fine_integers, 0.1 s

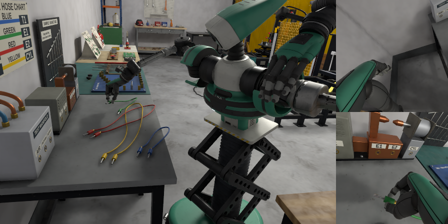R 377 -548 60, 27 15 -95, 43 -90 -2, 4, tips 15 31 124, 16 57 126, 6 45 63, -10 43 56, -22 42 51. L 338 351 363, 0 0 -100, -100 0 0, 96, tips 15 12 123, 21 -106 124, 4 -106 125, -13 -107 122, -28 -104 102. Base. Camera 880 645 520, -56 -74 -38, -81 58 5
37718,-54841,6006,-29439,-6686,-4641,440,1543,3139,12448,1648,5696,12607,636,4462,6304,-985,4309,5608,-2172,4176,5120,33820,35106,36251,22224,-22201,-2,9600,1504,1197,12309,2111,-10567,12423,399,-10621,12529,-1255,-10690,12154,-2814,-10438,10222,0,0,0

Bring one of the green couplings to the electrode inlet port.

38498,-55501,6273,-29709,-4928,-4562,0,1713,4257,12149,1787,4704,12304,631,4456,6281,-994,4331,5576,-2143,4174,5119,33829,35113,36243,22224,-22200,-3,9600,1503,1197,12309,2111,-10565,12424,399,-10618,12530,-1255,-10691,12154,-2814,-10436,10223,2,-7,1
